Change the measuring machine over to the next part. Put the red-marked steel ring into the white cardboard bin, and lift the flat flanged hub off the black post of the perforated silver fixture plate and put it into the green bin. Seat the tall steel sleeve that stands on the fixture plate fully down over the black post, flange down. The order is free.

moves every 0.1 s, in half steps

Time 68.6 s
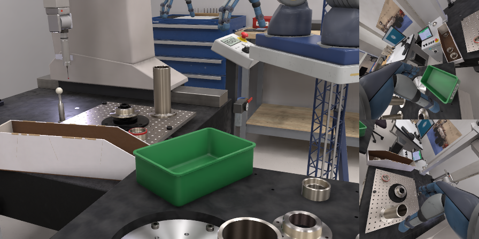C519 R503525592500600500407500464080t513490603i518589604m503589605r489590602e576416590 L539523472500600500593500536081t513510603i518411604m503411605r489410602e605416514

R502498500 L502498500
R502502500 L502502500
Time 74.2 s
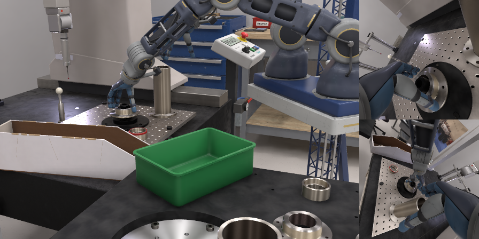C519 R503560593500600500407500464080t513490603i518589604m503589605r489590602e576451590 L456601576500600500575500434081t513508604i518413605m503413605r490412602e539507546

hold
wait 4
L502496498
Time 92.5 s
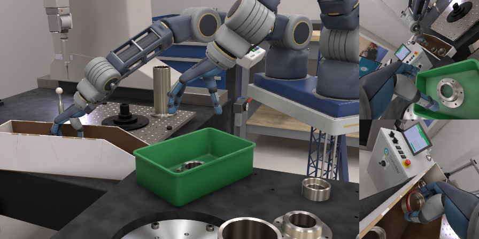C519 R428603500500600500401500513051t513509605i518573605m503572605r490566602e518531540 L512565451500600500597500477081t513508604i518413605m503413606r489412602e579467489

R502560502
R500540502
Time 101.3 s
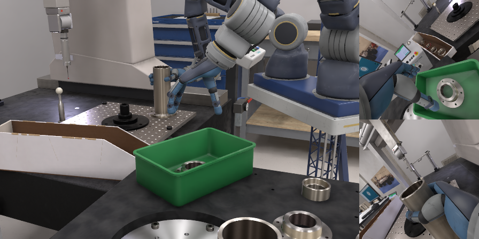C519 R486580597451507413413500549046t512512604i517574606m503569605r490571602e521501620 L512565451500600500597500477081t513508604i518413605m503413606r489412602e579467489

R494446499
R488428491
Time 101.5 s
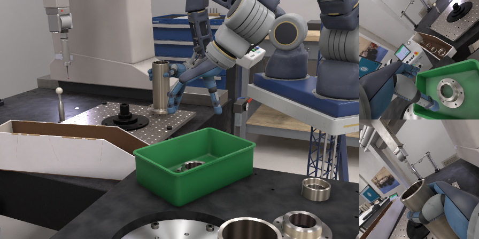C519 R484574597451506413413500549046t509513603i516575606m503569605r489572602e523496619 L512565451500600500597500477081t513508604i518413605m503413606r489412602e579467489

R468416477
R449420461500500500500
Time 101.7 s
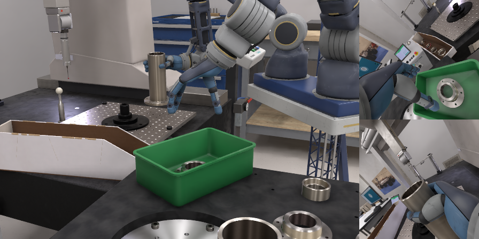C519 R481568595451506413413500549046t509513603i516575606m503568605r489572602e527488615 L512565451500600500597500477081t513508604i518413605m503413606r489412602e579467489

R434440445
R425462439500500500500t508533491i501487501r500491500
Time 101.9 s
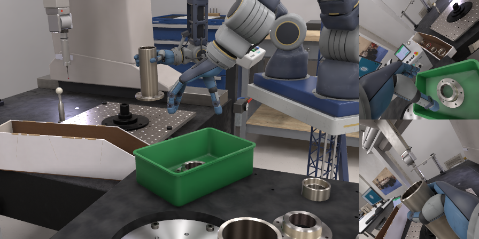C519 R472561587452505413412501548046t509513603i516575606m503568605r490571602e529482609 L512565451500600500597500477081t513508604i518413605m503413606r489412602e579467489

R422472436
R423476439500500502500
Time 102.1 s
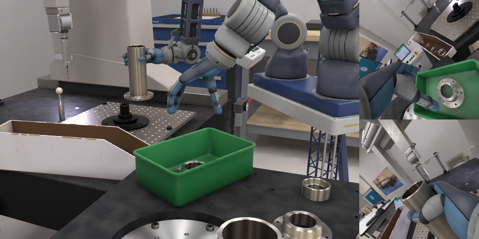C519 R463558580452505412412501548046t509513603i516576606m503568605r489571602e528481604 L512565451500600500597500477081t513508604i518413605m503413606r489412602e579467489

R434482445
R448488456500502500500
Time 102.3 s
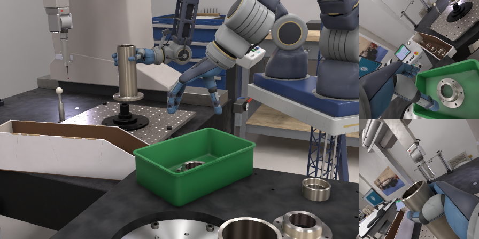C519 R456558574452503412412501548046t510513603i516576606m503568605r489571602e527482600 L512565451500600500597500477081t513508604i518413605m503413606r489412602e579467489

R469500475t509533491r500492499
R486510491
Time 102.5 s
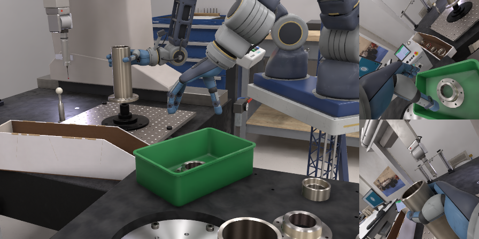C519 R453559572451503413413501549046t510513603i516576606m503568605r489571602e526483598 L512565451500600500597500477081t513508604i518413605m503413606r489412602e579467489

R496508499
hold
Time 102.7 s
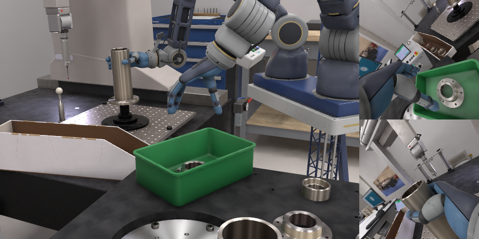C519 R453560572451503413413501549046t511513603i516576606m503568605r489570602e524485598 L512565451500600500597500477081t513508604i518413605m503413606r489412602e579467489

hold
R504494501
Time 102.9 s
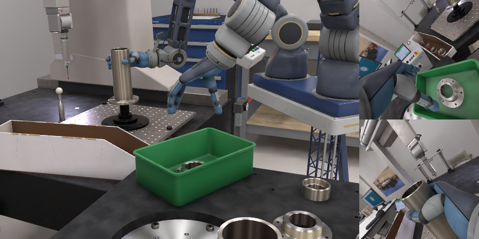C519 R453560572451503413413501549046t511513603i516576606m503568605r489570602e524485598 L512565451500600500597500477081t513508604i518413605m503413606r489412602e579467489

hold
R502494500
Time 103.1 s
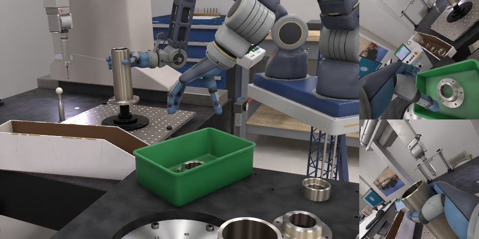C519 R453560572451503413413501549046t511513603i516576606m503568605r489570602e524485598 L512565451500600500597500477081t513508604i518413605m503413606r489412602e579467489

R502496500
R500508498
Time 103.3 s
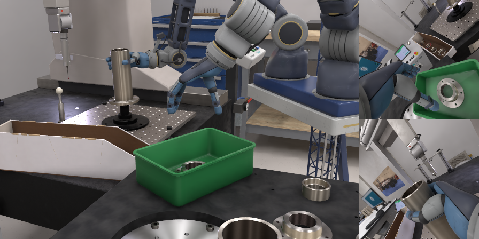C519 R453560572451503413413501549046t511513603i516576606m503568605r489570602e524485598 L512565451500600500597500477081t513508604i518413605m503413606r489412602e579467489

R501522496
R503534497
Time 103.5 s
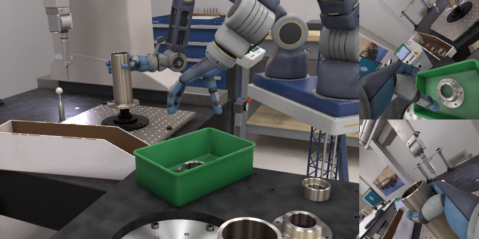C519 R453564571451503413413501549046t511513603i516576606m503568605r489570602e522487597 L512565451500600500597500477081t513508604i518413605m503413606r489412602e579467489

R502538498
R502532500
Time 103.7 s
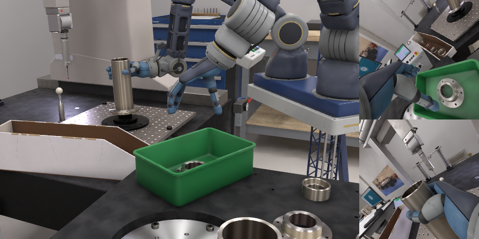C519 R453569571451503413413501549046t511513603i516576606m503568605r489570602e519492598 L512565451500600500597500477081t513508604i518413605m503413606r489412602e579467489

R502520500
R502514500
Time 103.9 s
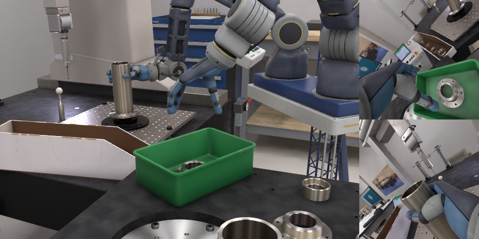C519 R453572571451503413413501549046t511513603i516576606m503568605r489570602e518494598 L512565451500600500597500477081t513508604i518413605m503413606r489412602e579467489

R502514500
R502514500
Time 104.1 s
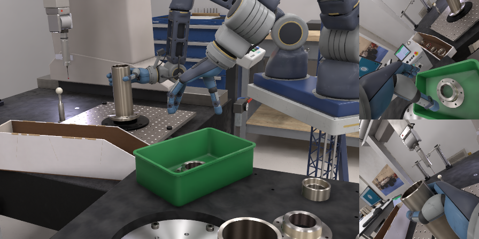C519 R453574571451503413413501549046t511513603i516576606m503568605r489570602e517496598 L512565451500600500597500477081t513508604i518413605m503413606r489412602e579467489

R502512500
hold
